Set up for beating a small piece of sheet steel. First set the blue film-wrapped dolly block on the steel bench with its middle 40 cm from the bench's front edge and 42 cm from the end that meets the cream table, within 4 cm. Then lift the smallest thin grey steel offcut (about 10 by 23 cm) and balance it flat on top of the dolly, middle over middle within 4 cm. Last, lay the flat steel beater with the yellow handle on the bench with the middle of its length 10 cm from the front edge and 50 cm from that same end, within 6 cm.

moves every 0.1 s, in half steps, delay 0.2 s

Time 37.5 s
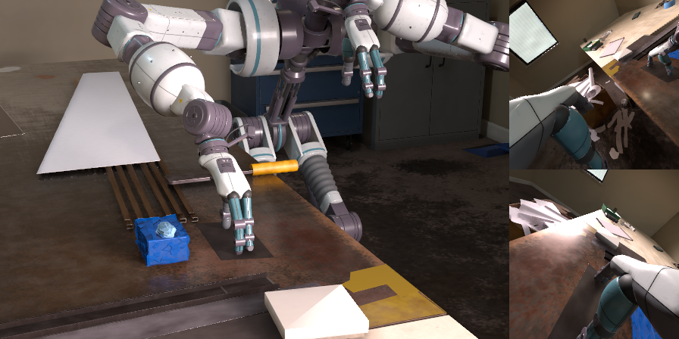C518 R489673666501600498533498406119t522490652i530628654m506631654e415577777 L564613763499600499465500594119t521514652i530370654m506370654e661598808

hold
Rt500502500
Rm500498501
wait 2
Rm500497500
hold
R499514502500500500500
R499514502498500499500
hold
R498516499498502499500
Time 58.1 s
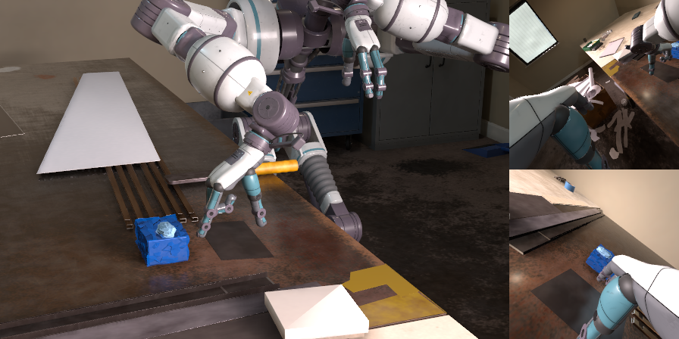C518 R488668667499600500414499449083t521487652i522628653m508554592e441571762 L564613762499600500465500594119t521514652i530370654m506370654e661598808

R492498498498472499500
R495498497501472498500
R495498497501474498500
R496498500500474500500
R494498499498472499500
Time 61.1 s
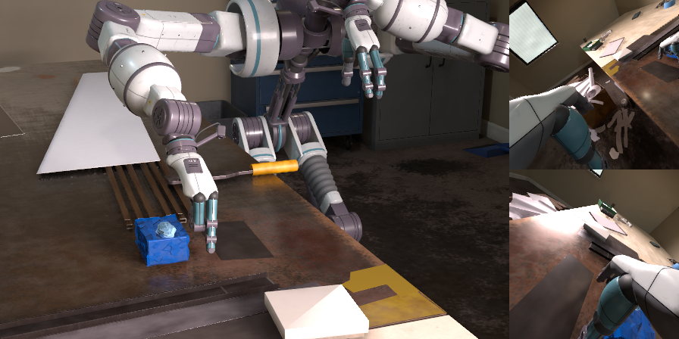C518 R472671660500600500532500405083t521486652i522625654m508554593e411581780 L564613762499600500465500594119t521514652i530370654m506370654e661599808

hold
R501504498
R504508498
R504510498
R504512498
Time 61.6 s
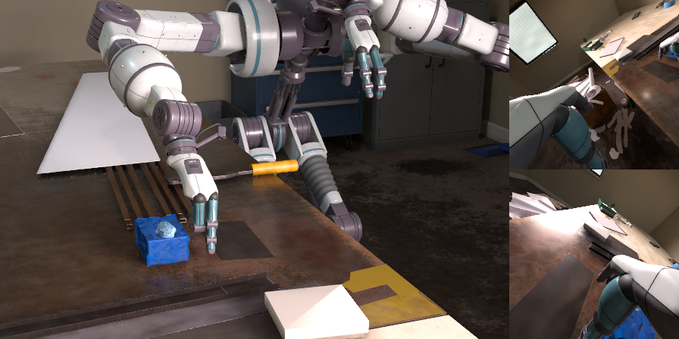C518 R472672660500600500531500405083t521486652i522625654m508554593e411582779 L564613762499600500465500594119t521514652i530370654m506370654e661599808

R504512498
R505510499
R503510499i500505498
Ri500506498
R500508500i500507498
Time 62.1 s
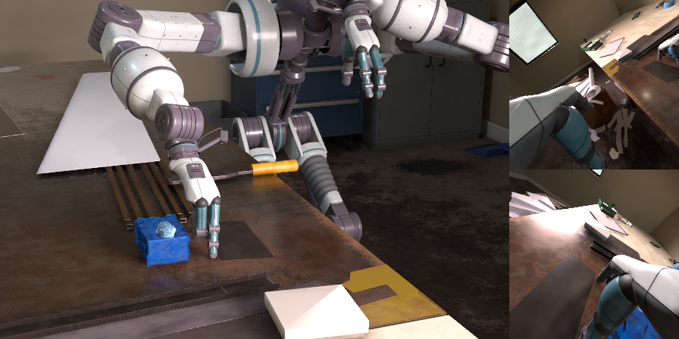C518 R473673659500600499531499405084t521485651i521625654m508554593e412582778 L564613763499600499465500594119t521514652i530370654m506370654e661598808

Rt501502501
Rt502502501i501504499
hold
R499506502
R502506501t502502501i500499500
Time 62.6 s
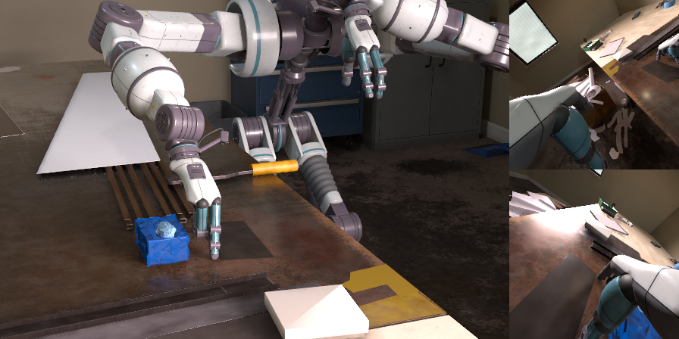C518 R473674659499600500532500405087t521485651i522632652m508554593e413582778 L564613763499600500465500594119t521514652i530370654m506370654e661599808

R506508501500498500500
R512508502500496500500t503503501
R518508505500496500500
R524508507500494500500
R527508506500492500500
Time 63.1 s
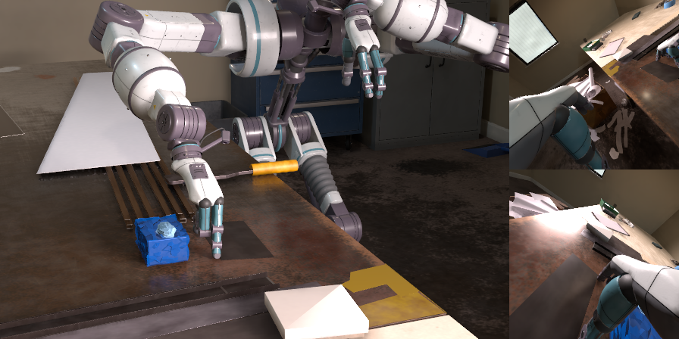C518 R475674660499600500533500406084t521486652i521628653m508554593e413582778 L564613763499600500465500594119t521514652i530370654m506370654e661599808

R528508504500490500500
R527508506500492500500
R527508506500492500500
R526508508501492498500t504502501i501505498
R524508507501492498500t505502501
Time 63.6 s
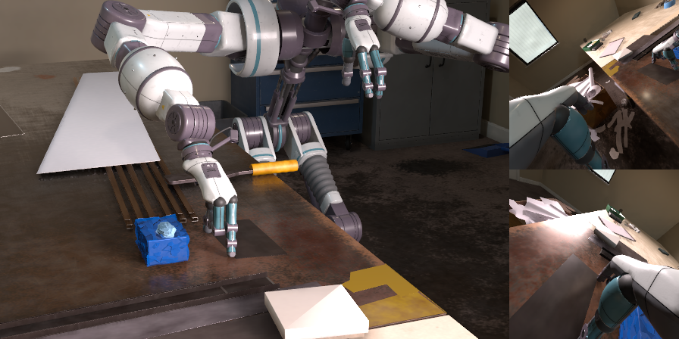C518 R482674661499600499540499409084t521486652i521627653m508554593e415581776 L564613763499600500465500594119t521514652i530370654m506370654e661599808

R522508506500492500500t504502501i501506498
R524508507500492500500t502502501
R526508508500492500500
R526506508500490500500i501504498
R523506508500490500500t502503501i501503499
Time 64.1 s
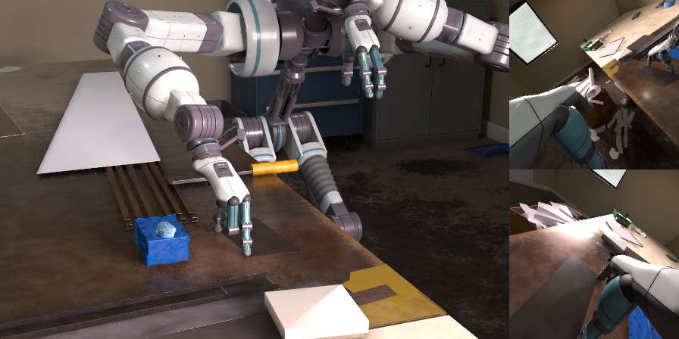C518 R488674663499600500547500412086t522486652i522631652m508554593e417581775 L564613763499600500465500594119t521514652i530370654m506370654e661599808

R521506507499492497500i501502499
R519508506499494497500
R515508506500496500500i500501499
R513508505500496500500
hold
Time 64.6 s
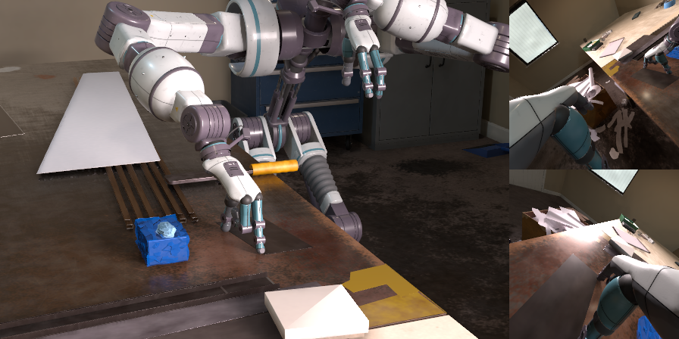C518 R493674664499600500553500415085t521486652i522629653m508554593e418581774 L564613763499600500465500594119t521514652i530370654m506370654e661599808

Rt502502501
hold
Ri501505498
hold
R502508504i501506497
R507508504500498500500i501506497
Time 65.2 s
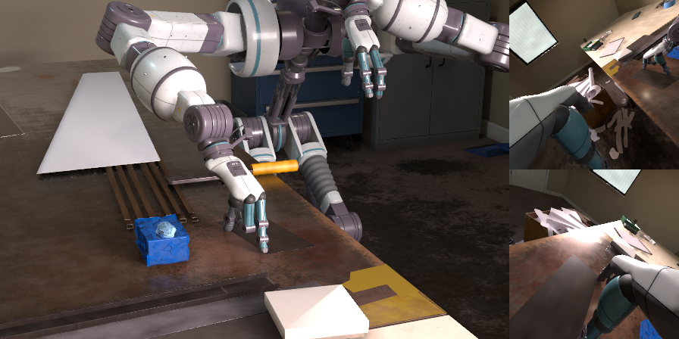C518 R494674665500600500554500416085t521486652i522629653m508554593e418582774 L564613763499600500465500594119t521514652i530370654m506370654e661599808

R510508506500496500500i500507497
R517506507500494500500
R520508509500492500500
R524508511498492499500i501506497
R524506511499492497500i501506497
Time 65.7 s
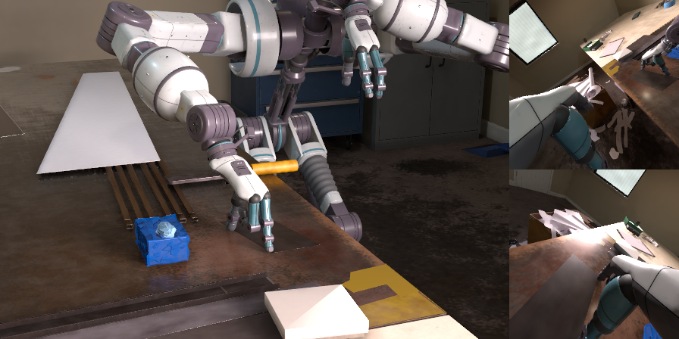C518 R498674666499600500558500418085t521487652i521631652m508554593e419582773 L564613763499600500465500594119t521514652i530370654m506370654e661599808

R525506512501490498500i501506497
R524508514500490500500
R524508514498490499500
R524506514498492499500t503501500
R524506514501492498500
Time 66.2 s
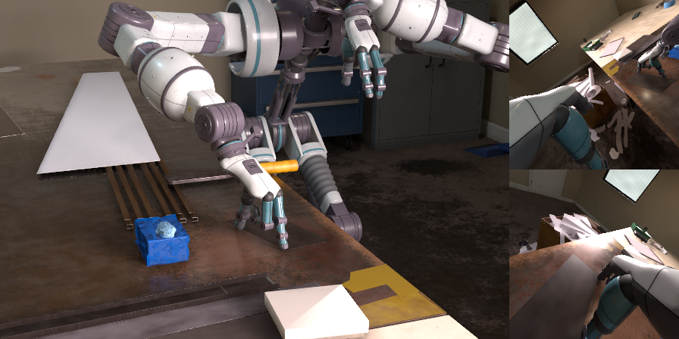C518 R504674669499600499564500424086t521486652i522632652m508554593e420582772 L564613763499600500465500594119t521514652i530370654m506370654e661599808

R524506514501490498500t504502500
R524506514498490499500t503502501
R523506516498492499500
R522506517501492498500i500504498
R522508517501490498500
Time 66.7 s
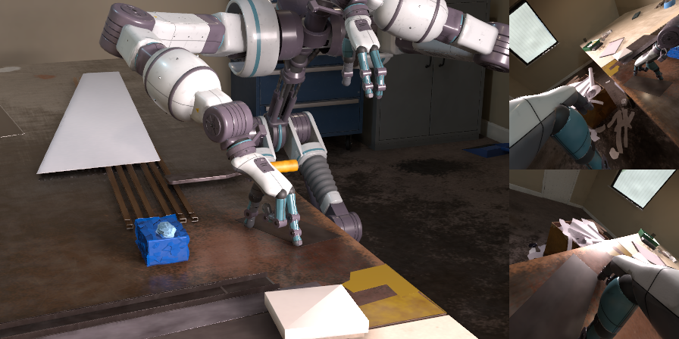C518 R510674673499600499570500429087t522486652i522632652m508554593e421582772 L564613763499600500465500594119t521514652i530370654m506370654e661599808

R522508517500490500500
R522508517500492500500
R522508517501492498500
R521506519501490498500
R521508519500490500500
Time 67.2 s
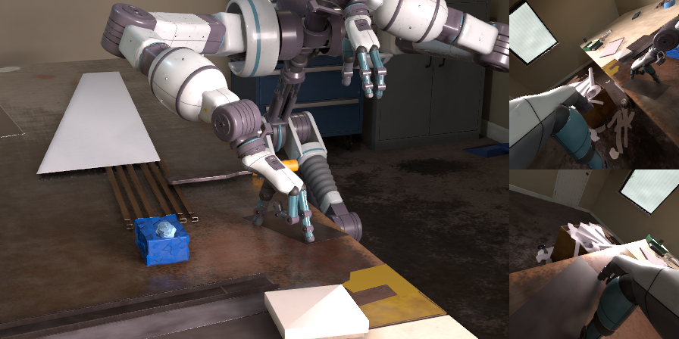C518 R515674677500600499576500435087t522486652i521632652m508554593e422582771 L564613763499600500465500594119t521514652i530370654m506370654e661599808

R520508518500490500500i500504498
R520506518500492500500t502503500
R519508520501492498500
R520508521501490498500t502503500
R519506520500490500500t503503500i501504498
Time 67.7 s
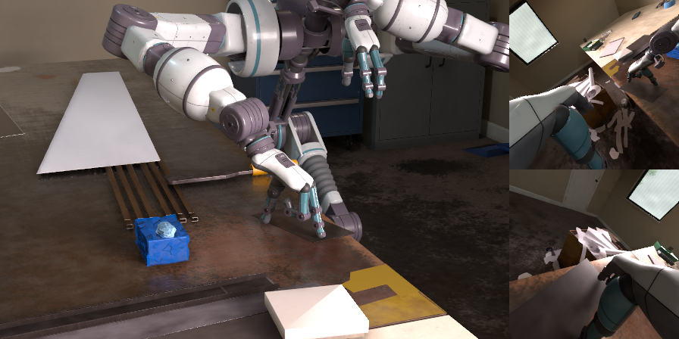C518 R521674681500600499581500442086t522486651i521632652m508554593e423583770 L564613763499600500465500594119t521514652i530370654m506370654e661599808

R519506520500492500500t504503500
R519508520501492498500t503503500
R519508523501490498500t502504501i501503498
R518508522500490500500t506503501
R515508518500492500500t504503501i501504498
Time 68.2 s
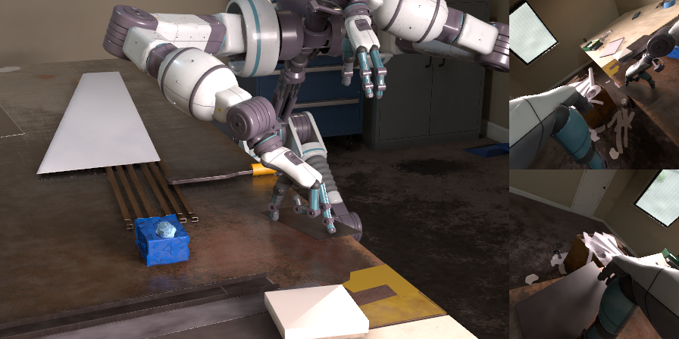C518 R526674686500600499586500449084t522488651i522632652m508554593e423583770 L564613763499600500465500594119t521514652i530370654m506370654e661599808

R510508515501494498500
R507508511
R505508507t501503501
hold
hold
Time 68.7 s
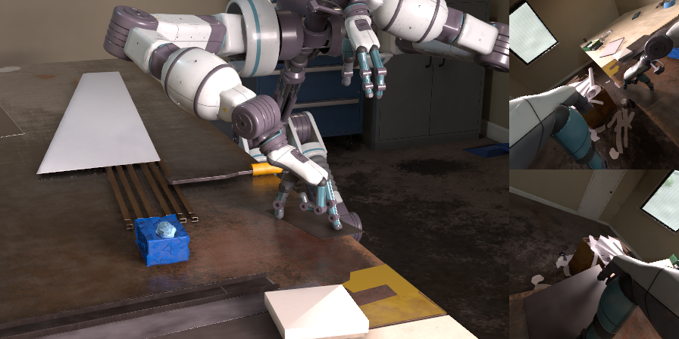C518 R528673690500600500588500453084t524488651i522631652m508554593e423583770 L564613763499600500465500594119t521514652i530370654m506370654e661599808

Ri500505497
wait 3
Ri500505497
hold
hold
R499502502t502503500
R499496502
R500492500
R500488500i500501499
R500486500t498497501i500499501
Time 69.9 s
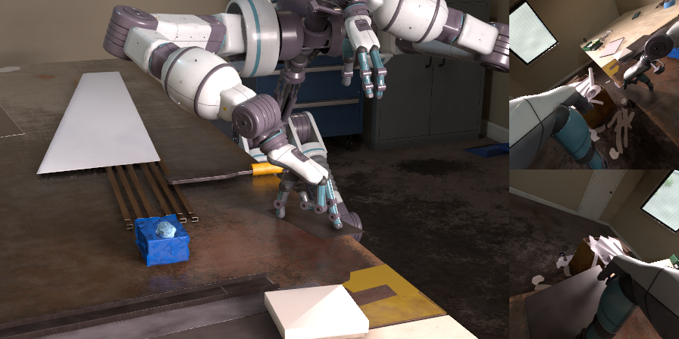C518 R528673690500600500588500453081t525491651i522632652m508554593e423583770 L564614762499600500465500594119t521514652i530370654m506370654e661599808

R500486500t497495501i500499501
R500490500
Rt498498500
hold
hold
